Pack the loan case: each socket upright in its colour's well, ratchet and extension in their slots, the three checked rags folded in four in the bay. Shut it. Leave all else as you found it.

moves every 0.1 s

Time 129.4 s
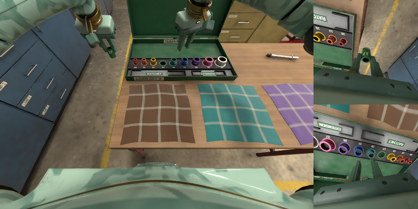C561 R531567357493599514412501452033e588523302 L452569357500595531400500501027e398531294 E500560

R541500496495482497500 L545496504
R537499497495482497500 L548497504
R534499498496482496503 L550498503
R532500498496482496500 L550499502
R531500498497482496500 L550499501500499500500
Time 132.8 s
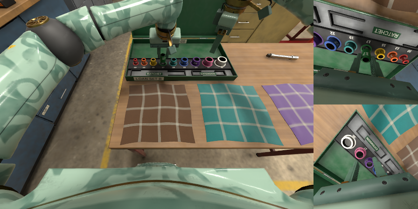C561 R561567356500600500451499413041e600526296 L507580361500595531400500499027e446533306 E500560

hold
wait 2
L500500500
L501502500
L501505500
L501507499
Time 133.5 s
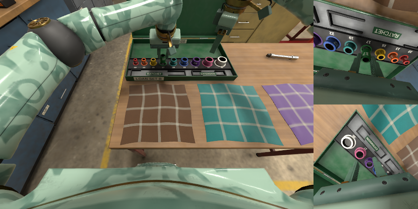C561 R561567356500600500451500413041e600526296 L508581361500595531400500499027e446534306 E500560

L500507499
L500507499
L500506499
L500504499
L500502499
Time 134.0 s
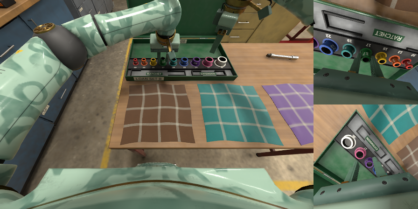C561 R561567356500600500451499413041e600526296 L508585361500595531400500499027e446536306 E500560

L499501499
hold
hold
hold
L500499499500499500515
L500499499500499500509
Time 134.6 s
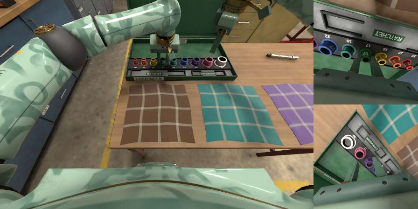C561 R561567356500600500451499413041e600526296 L507585361500595531400500499038e446536306 E500560

hold
hold
hold
hold
L500496499
L500490499
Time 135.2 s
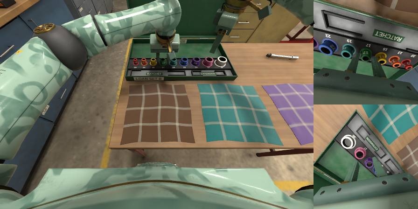C561 R561567356500600500451499413041e600526296 L508584361500595531400500499036e446536306 E500560

L500480497499500500500
L501469493498500500500
L502468484495499500500
L503475472490498500500
L502486462486497500506
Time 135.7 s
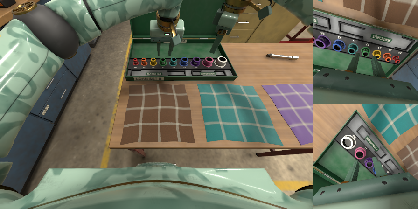C561 R561567356500600500451499413041e600526297 L508572353500598521400500497038e446528306 E500560

L502495456485497500500
L502501454487497500500
L503505454489497500500
L503506461491498500500
L502506473493498500500
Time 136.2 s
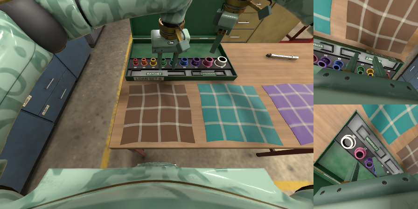C561 R561567356500600500451499413041e600526297 L510573332500600503400500492042e442524306 E500560

L502504484
L501502492
L500500497499500500500
hold
hold
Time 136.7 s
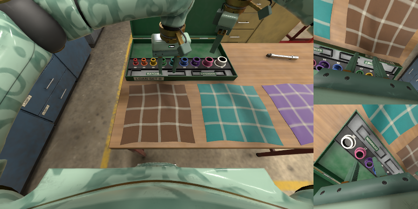C561 R561567356500600500451500413041e600526296 L510574329500600500400500492042e442524306 E500560

hold
hold
B500498500
B500495500
B500490500
B500485500
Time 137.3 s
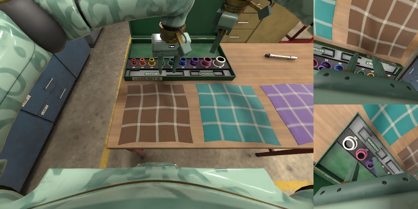C561 R561567356500600500451500413041e599526296 L510574329500600500400500492042e441524306 E500560

B500481500
B500477499
B500473499
B500469500
B500465500
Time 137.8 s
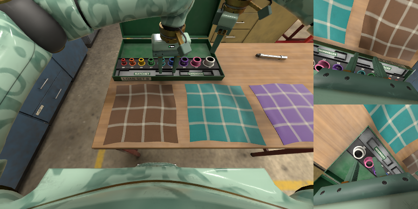C561 R561567356500600500451500413041e598526296 L510574329500600500400500492042e440524306 E500560

B500461500
B500457499
B500454499
B500451499
B500448500
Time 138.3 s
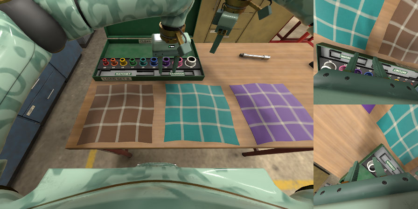C561 R561567356500600500451500413041e597526297 L510574329500600500400500492042e439524305 E500560

B500445500
B500443499
B500440499
B500438499
B500436499
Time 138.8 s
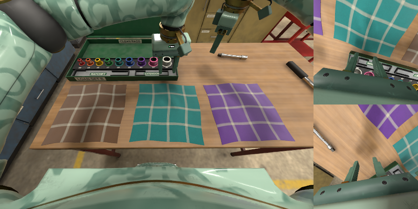C561 R561567356500600500451499413041e596526297 L510574329500600500400500492042e439524305 E500560

B500435499
B500432499
B500432499
B500431499
B500430499
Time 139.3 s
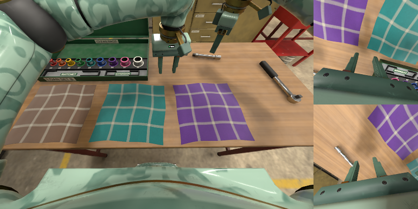C561 R561567356500600500451500413041e596526297 L510574329500600500400500492042e438524305 E500560

B500430499
B500430499
B500430500
B500431500
B500432499
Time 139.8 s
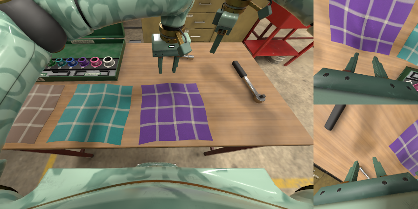C561 R561567356500600500451499413041e596526297 L510574329500600500400500492042e438524305 E500560

B500433499
B500434499
B500436499
B500437499
B500440499
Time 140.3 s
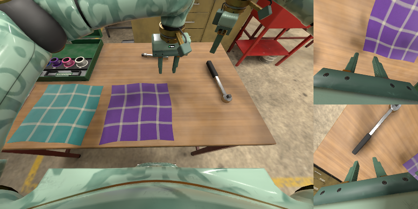C561 R561567356500600500451500413041e596526297 L510574329500600500400500492042e439524305 E500560

B500442499
B500445499
B500447500
B500450500
B500454499
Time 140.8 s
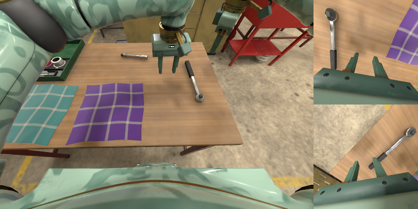C561 R561567356500600500451499413041e597526297 L510574329500600500400500492042e439524305 E500560

B500458499
B500461500
B500464500
B500468499
B500472499
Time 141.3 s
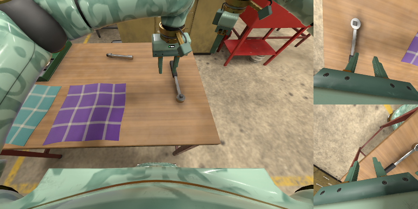C561 R561567356500600500451499413041e598526297 L510574329500600500400500492042e440524305 E500560

B500476500
B500480500
B500485500
B500489500
B500494500
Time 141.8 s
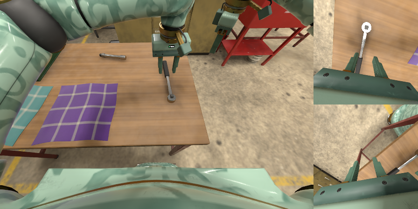C561 R561567356500600500451499413041e599526297 L510574329500600500400500492042e442524306 E500560

hold
hold
L502505502
L505513505
L508524509500499500500
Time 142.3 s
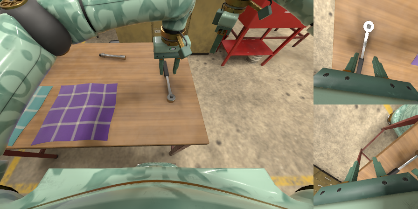C561 R561567356500600500451500413041e599526297 L512577331500600500400500491042e443526306 E500560

L508532511
L507531509
L504525505
L501519501
L500515500
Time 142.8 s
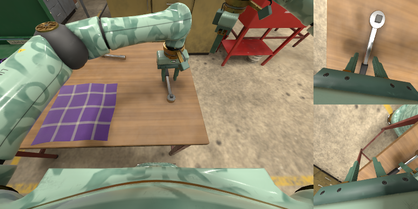C561 R561567356500600500451500413041e600526297 L514591334500600500400500491042e447535306 E500560

L499510500
L499506500
hold
hold
hold
L500499499500499500460
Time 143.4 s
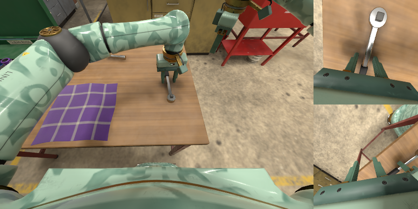C561 R561567356500600500451500413041e600526297 L514593334500600500400500491042e447537306 E500560

L500499499500499500460
L500500499500500500472
hold
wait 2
L500495498
L500489498
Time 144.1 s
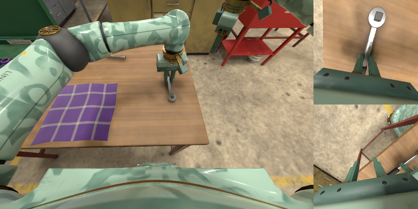C561 R561567356500600500451499413041e600526296 L514593334500600500400500490016e447537306 E500560

L500478499
L500470500
L498464500501502500500
L495464500501505500500
L488471500500510500500
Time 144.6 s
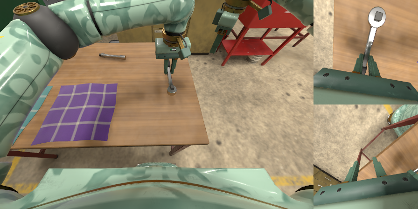C561 R561567356500600500451499413041e599526296 L512578334500600500400500495016e446528306 E500560

L481480501500515500500
L477490502500517500500
L477496502500517500500e480509501
L477499502500518500500e479512500
L477500503500518500500
